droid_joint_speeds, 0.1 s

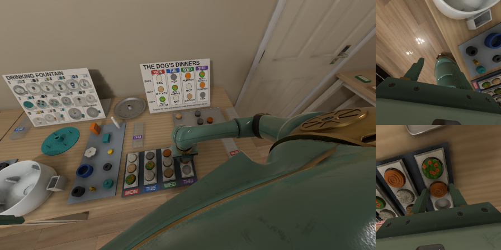R joints 32 39 -68 116 77 -110 127, 300 -155 41, -1 0 -100, -39 -92 0, 51. L joints 103 81 -125 112 -121 79 -146, 349 432 160, 0 0 -100, 40 -91 0, 69. Torso joints 459. Base. Camera 94 -40 637, 50 -32 -80, -54 -84 0

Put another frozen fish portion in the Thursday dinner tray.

[0.15, 0.17, 0.11, 0.15, 0.32, -0.13, 0.15, 0.53, 0.00, 0.00, 0.00, 0.00, 0.00, 0.00, 0.00, 0.37, 0.000, 0.000, 0.000, 0.00]
